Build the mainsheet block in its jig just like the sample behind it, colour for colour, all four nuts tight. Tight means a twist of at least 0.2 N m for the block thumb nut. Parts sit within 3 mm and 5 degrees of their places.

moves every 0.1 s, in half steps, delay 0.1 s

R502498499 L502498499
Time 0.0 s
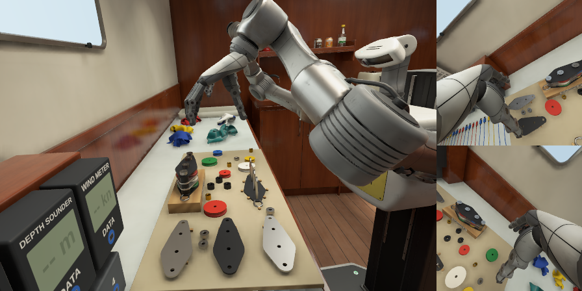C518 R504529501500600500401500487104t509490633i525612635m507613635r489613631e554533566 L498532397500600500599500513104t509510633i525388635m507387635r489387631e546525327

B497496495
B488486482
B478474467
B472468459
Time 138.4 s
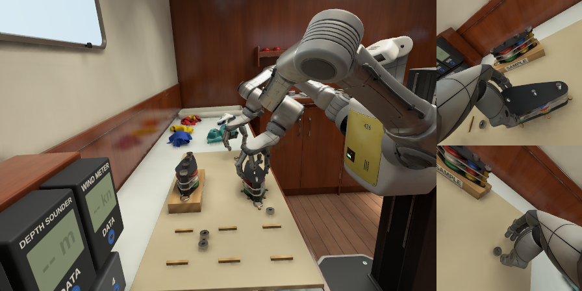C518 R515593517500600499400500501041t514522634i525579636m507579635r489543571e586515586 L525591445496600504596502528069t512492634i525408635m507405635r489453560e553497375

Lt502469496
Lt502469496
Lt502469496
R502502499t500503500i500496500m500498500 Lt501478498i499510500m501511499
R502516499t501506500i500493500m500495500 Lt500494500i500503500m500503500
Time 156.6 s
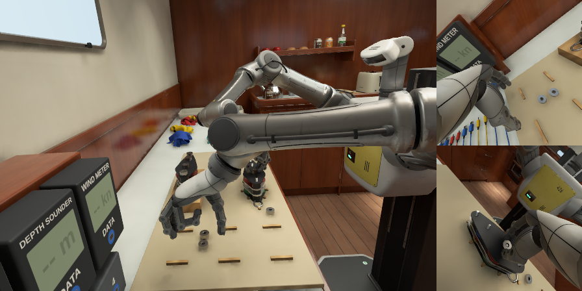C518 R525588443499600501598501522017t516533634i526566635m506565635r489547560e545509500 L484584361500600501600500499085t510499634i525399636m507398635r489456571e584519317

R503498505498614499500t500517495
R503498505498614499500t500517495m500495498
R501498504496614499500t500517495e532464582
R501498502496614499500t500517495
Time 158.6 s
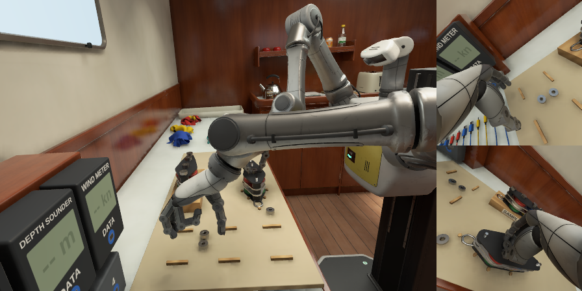C518 R525588443500600500400500507016t516533634i526566636m507566635r489547560e580473497 L484584361500600500600500499085t510499634i525399636m507398635r489456571e583519317

R499496502t500499500i501500500m500501500e487506509
Ri500501500e485506510
R501498502500496500500m500501500
R504498501500458500500t500500499i499502500m500501500e448530585
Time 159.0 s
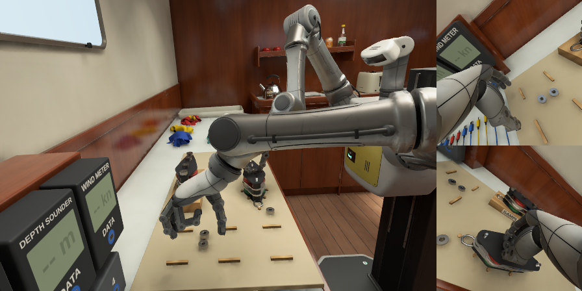C518 R525588443500600500400500507020t515530635i527566636m507567635r489547560e579473498 L484584361500600501600500499085t510499634i525399636m507398635r489456571e583519317

R502498501500416500500t500499500i500503500m500503500
R498500506498394499500t499495500i500507500m500507500r500499503
R501500504498386499500t499495500r500499505
R504498501496386499500i499504500m500504500r500499506
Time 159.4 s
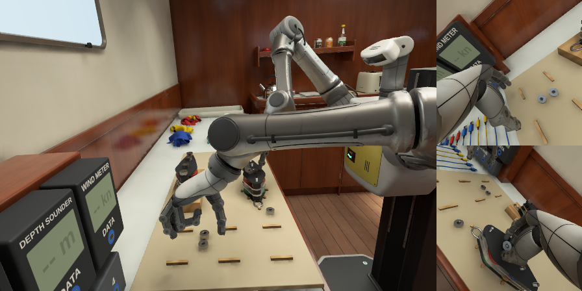C518 R525588443500600501409501458025t515529634i526570636m507570635r489547561e569480520 L483584362500600500600500499085t510499634i525399636m507398635r489456571e583519317

R504498499496388499500t500500499r500499506
R502496501496388499500t500501500r500499505e499494468
R502496501498386499500r500498504
R503498503499386498500r500498503e456536464
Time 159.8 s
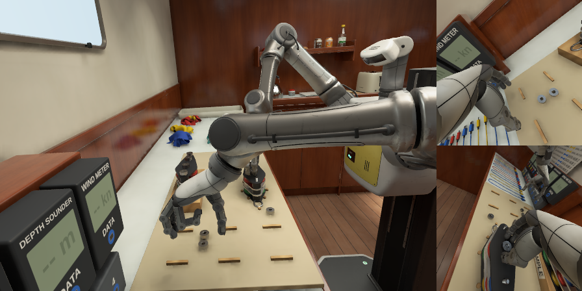C518 R525588442499600500471500404032t515526634i525574636m507574635r489545568e567483525 L484584361500600500600500499085t510499634i525399636m507398635r489456571e584519317

R503500503499386498500t500501500e427572493
R502502509501388496500e414596502
R502502509503388497500e417600484
R502500507502388499500
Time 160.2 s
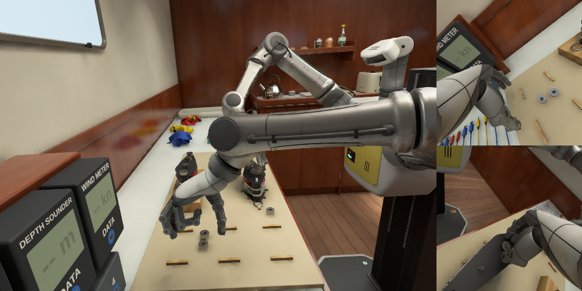C518 R525587442499600499552500414031t515527634i525574636m507574635r489543571e555494522 L484584361500600500600500499085t510499634i525399636m507398635r489456571e583519317

R503500503502386499500
R504498499502386499500
R504498501502388499500
R501498502502388499500e494522407
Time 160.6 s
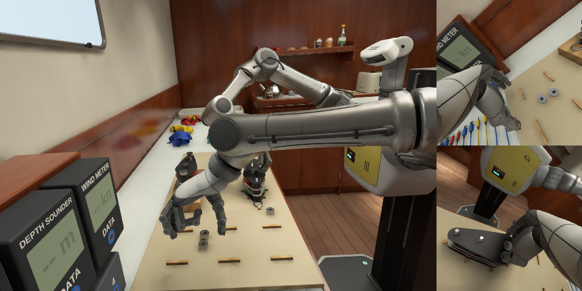C518 R525588443499600499598501481031t515527634i525574636m507574635r489543571e546507510 L484584361500600501600500499085t510499634i525399636m507398635r489456571e584519317

R502500501504388499500
R504498499504388501500e516494417
R504498501504386501500
R503496503504386501500e529472452
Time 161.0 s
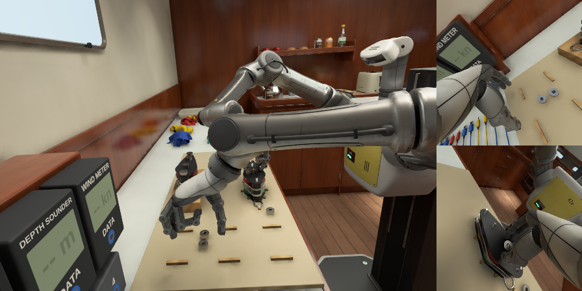C518 R525588443500600499581501559031t515527634i525574636m507574635r489543571e547508493 L484584361500600500600500499085t510499634i525399636m507398635r489456571e584519317

R503498503502388501500
R504496501502388501500e529462486
R502496501501388502500
R502496501501386502500
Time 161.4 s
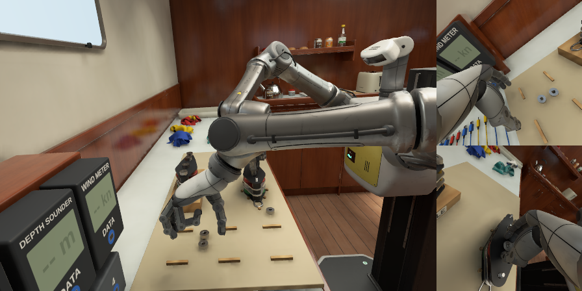C518 R525588443501600499510501600031t515527634i525574636m507574635r489543571e552501488 L484584361500600501600500499085t510499634i525399636m507398635r489456571e584519317

R501496502501386502500
R501496502499386502500
R504498501500388500500
R504498501500388500500
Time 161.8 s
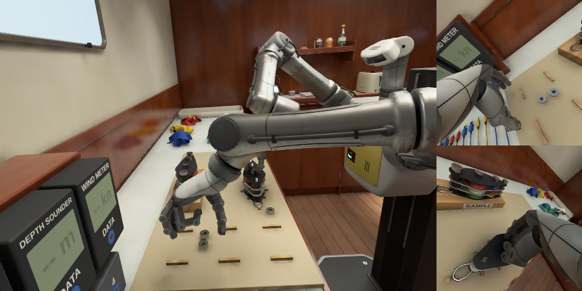C518 R525588443500600500433500574031t515527634i525574636m507574635r489543571e556493497 L484584361500600501600500499085t510499634i525399636m507398635r489456571e583519317

R504498501499388502500
R504496501499386502500e496514613
R504496501498392501500
R501496502498430501500
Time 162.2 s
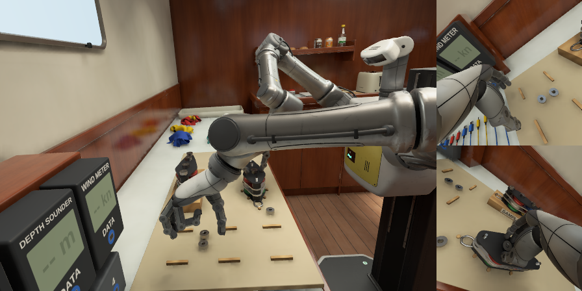C518 R525588443500600501400500500031t515527634i525574636m507574635r489543571e556493518 L484584361500600501600500499085t510499634i525399636m507398635r489456571e583519317

R501498504498472501500
hold
hold
hold
